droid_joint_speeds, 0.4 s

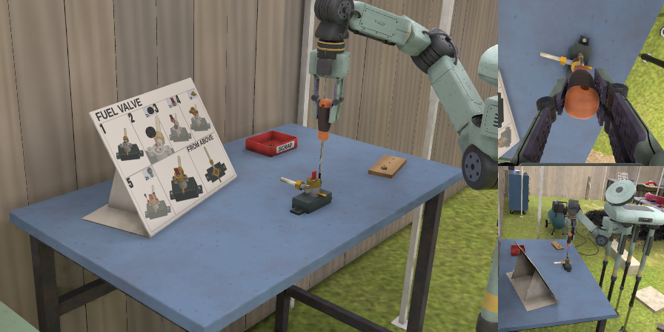R joints 29 123 -64 100 -51 106 150, 560 221 239, 0 0 -100, -92 -40 0, 32. Torso joints 586. Base. Camera -384 1311 631, 70 -63 -35, -66 -75 3

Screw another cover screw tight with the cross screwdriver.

[-0.01, 0.00, 0.01, -0.02, 0.00, 0.01, -0.02, 1.00, 0.000, 0.000, 0.000, 0.000]
